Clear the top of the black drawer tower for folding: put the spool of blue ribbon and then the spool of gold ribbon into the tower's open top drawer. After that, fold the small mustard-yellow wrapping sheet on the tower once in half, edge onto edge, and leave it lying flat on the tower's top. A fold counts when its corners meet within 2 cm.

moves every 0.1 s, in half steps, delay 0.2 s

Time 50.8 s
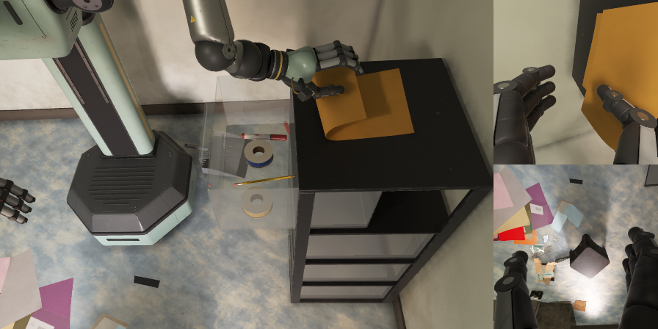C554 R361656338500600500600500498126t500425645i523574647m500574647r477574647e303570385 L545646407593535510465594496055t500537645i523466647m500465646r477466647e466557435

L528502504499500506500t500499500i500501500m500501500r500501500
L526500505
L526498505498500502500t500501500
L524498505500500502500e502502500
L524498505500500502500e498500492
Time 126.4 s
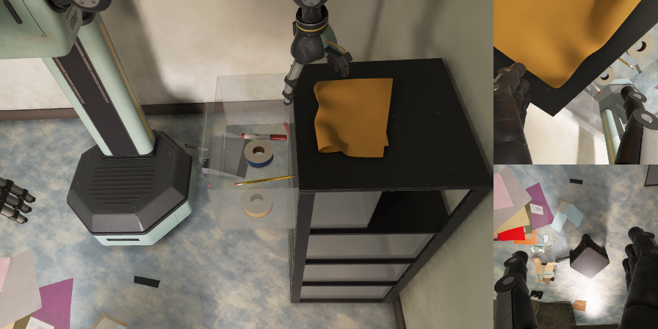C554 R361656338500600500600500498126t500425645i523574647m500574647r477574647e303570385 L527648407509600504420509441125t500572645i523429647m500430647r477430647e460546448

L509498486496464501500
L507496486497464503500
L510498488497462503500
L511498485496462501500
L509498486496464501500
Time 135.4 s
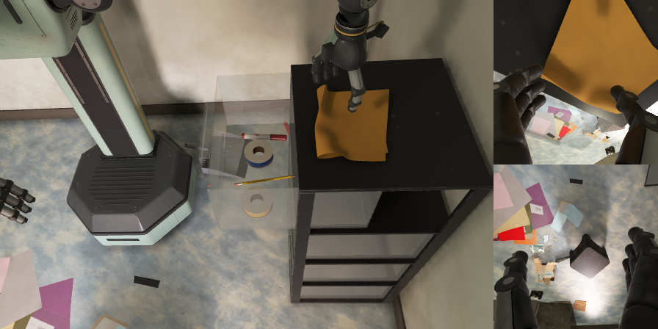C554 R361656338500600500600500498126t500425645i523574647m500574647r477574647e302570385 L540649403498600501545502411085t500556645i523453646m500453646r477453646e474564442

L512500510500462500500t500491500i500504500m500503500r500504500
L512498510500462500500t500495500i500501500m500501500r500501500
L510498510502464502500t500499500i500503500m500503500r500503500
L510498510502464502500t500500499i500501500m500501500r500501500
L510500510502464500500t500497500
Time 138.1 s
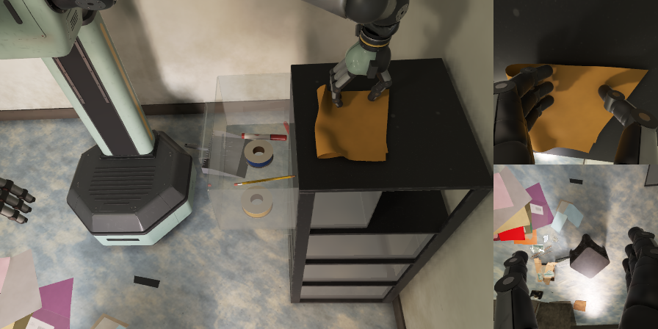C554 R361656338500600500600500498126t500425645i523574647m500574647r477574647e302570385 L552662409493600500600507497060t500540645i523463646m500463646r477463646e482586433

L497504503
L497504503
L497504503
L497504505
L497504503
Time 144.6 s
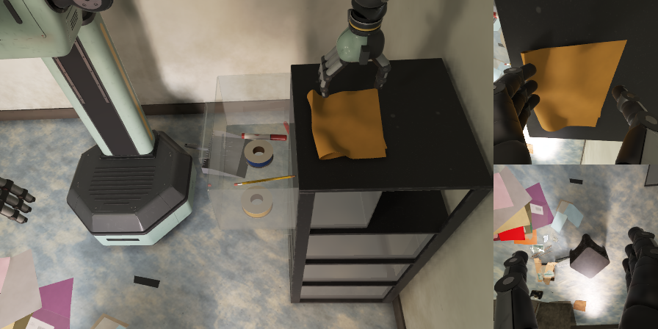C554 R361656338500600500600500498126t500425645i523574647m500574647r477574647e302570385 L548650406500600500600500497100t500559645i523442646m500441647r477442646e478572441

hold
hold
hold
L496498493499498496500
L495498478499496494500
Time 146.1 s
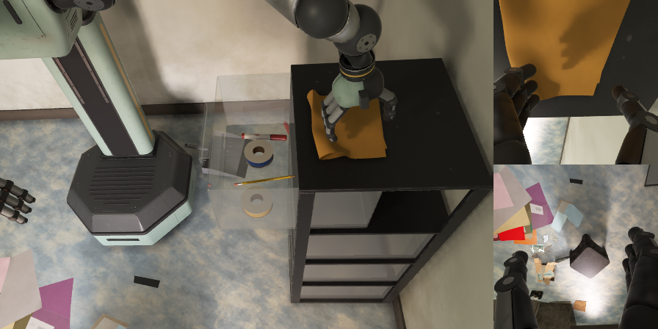C554 R361656338500600500600500498126t500425645i523574647m500574647r477574647e302570385 L548653380519598502598481508100t500559645i523442646m500441647r477442646e474573428

L497520503
L499518504
L497514503
L497508503
hold
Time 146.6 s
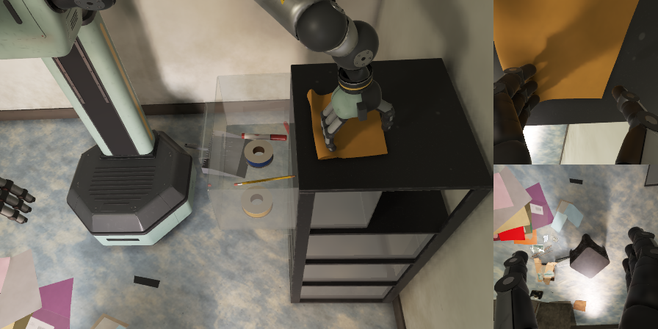C554 R361656338500600500600500498126t500425645i523574647m500574647r477574647e302570385 L548660379519598501598481508100t500559645i523442646m500441647r477442646e476576428

hold
hold
Lm500501500
L497498503
hold
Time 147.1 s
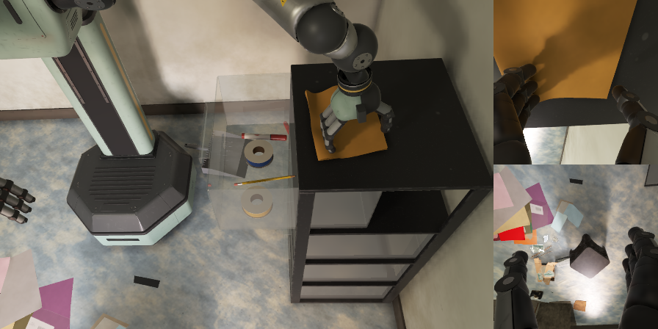C554 R361656338500600500600500498126t500425645i523574647m500574647r477574647e302570385 L548661379519598501598481508100t500559645i523442646m500441647r477442646e476576428

hold
L498500502
L498502502
L497504503
L497504503
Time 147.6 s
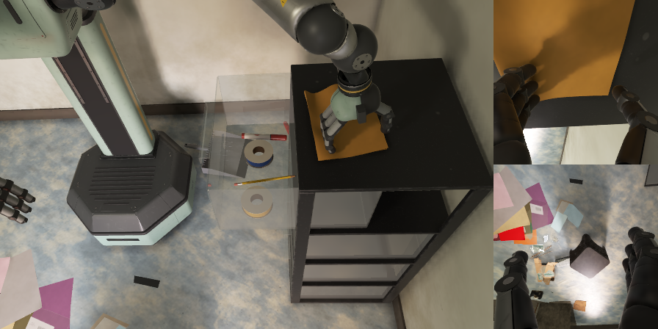C554 R361656338500600500600500498126t500425645i523574647m500574647r477574647e302570385 L548661379519598501598481508100t500559645i523442646m500442647r477442646e476577428

L497504503
L497504505
L497504505
L499506504
L498506502
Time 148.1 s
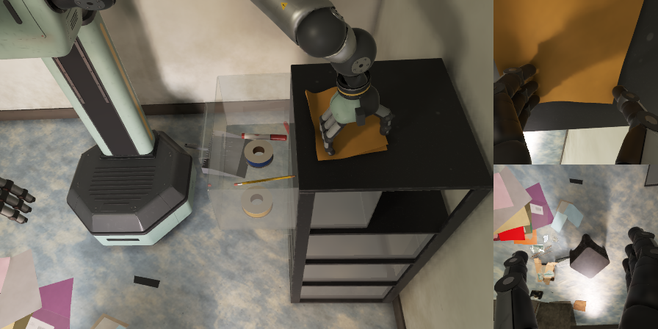C554 R361656338500600500600500498126t500425645i523574647m500574647r477574647e302570385 L548663379519598501598481508100t500559645i523442646m500442647r477442646e476577428

L498498502
Lm500499500
hold
hold
hold
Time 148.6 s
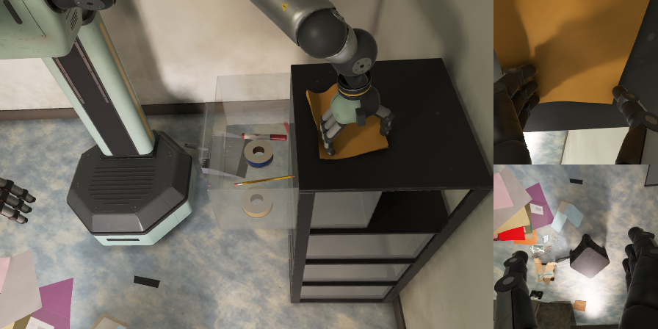C554 R361656338500600500600500498126t500425645i523574647m500574647r477574647e303570385 L548663379518598501598482508100t500559645i523442646m500442647r477442646e476578428

hold
hold
L497502503
Lr500500501
hold
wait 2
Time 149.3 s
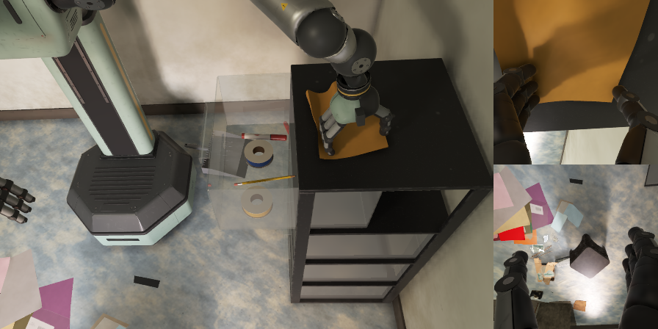C554 R361656338500600500600500498126t500425645i523574647m500574647r477574647e302570385 L548663379519598501598481508100t500559645i523442646m500442647r477442646e477578428

hold
Li500499501
hold
Lr500499500
hold
Li500499500
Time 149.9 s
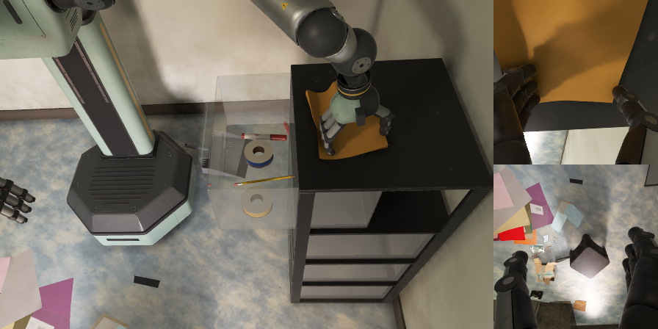C554 R361656338500600500600500498126t500425645i523574647m500574647r477574647e303570385 L548663379518598501598482508100t500559645i523442647m500442647r477442647e477578428

hold
Lr500499499
hold
Li500499499
hold
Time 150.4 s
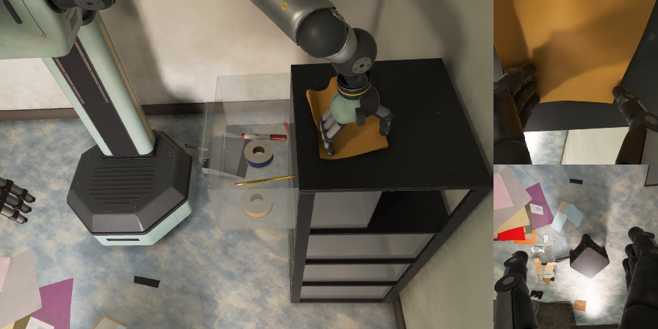C554 R361656338500600500600500498126t500425645i523574647m500574647r477574647e303570385 L548663379518598501598482508100t500559645i523442647m500442647r477442647e477578428

hold
hold
hold
Lm500501500r500498500
hold
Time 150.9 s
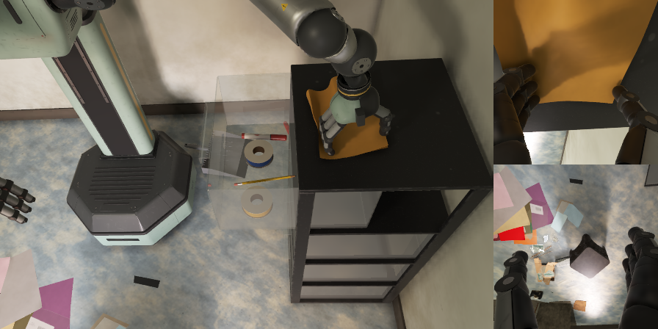C554 R361656338500600500600500498126t500425645i523574647m500574647r477574647e303570385 L548663379518598501598482508100t500559645i523442646m500442647r477442646e477578428

hold
hold
Li500500501
hold
Li500501501
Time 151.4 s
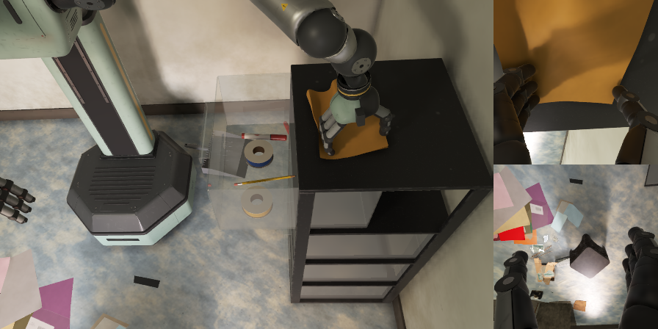C554 R361656338500600500600500498126t500425645i523574647m500574647r477574647e303570385 L548663379518598501598482508100t500559645i523442646m500442646r477442646e477578428

Lr500499501
hold
hold
hold
hold
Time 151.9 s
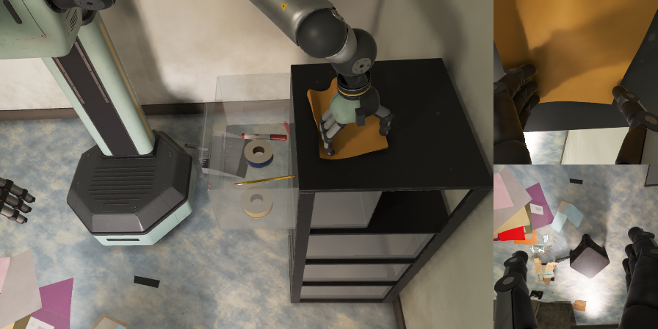C554 R361656338500600500600500498126t500425645i523574647m500574647r477574647e303570385 L548663379518598501598482508099t500559645i523442647m500442646r477442647e477578428

hold
L498500502r500499500
L498496502i500500499r500499499
L498490502
L498484502
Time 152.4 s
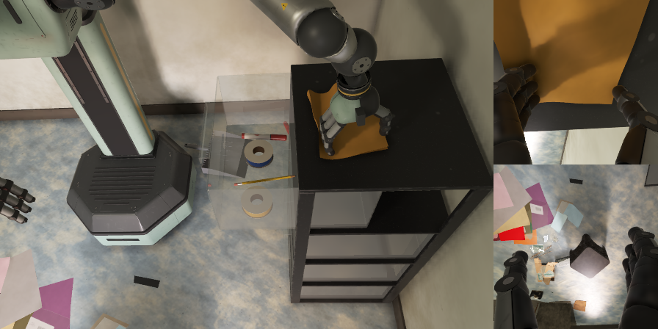C554 R361656338500600500600500498126t500425645i523574647m500574647r477574647e303570385 L548663379518598501598482508099t500559645i523442647m500442646r477442647e477578428

L498478502
L497476505r500501500
L497476507
L496476511
L497472523
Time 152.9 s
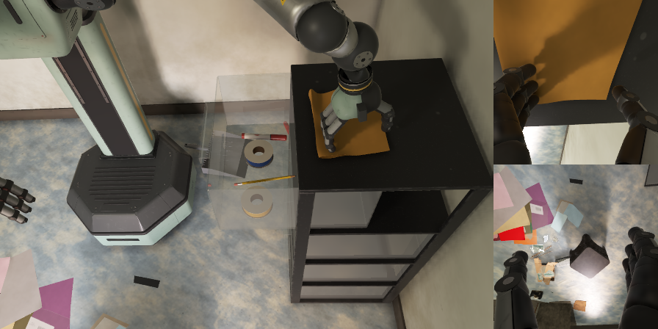C554 R361656338500600500600500498126t500425645i523574647m500574647r477574647e302570385 L548659379519598501598481508099t500559645i523442646m500442646r477441646e476576428

L499468533
L498464539
L497464542
L499464541
L498466539
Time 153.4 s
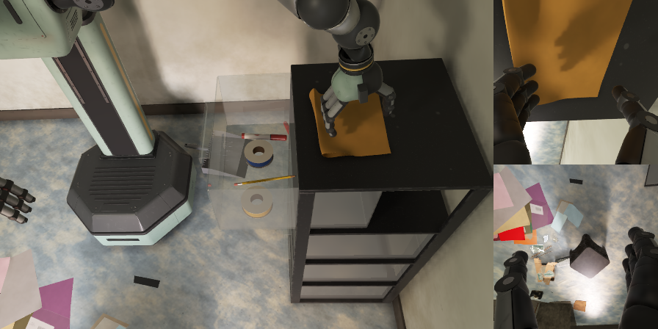C554 R361656338500600500600500498126t500425645i523574647m500574647r477574647e302570385 L548652385519598501598481508099t500559645i523442646m500442646r477442646e476571434

L498474529
L498484521
L498492511
hold
hold
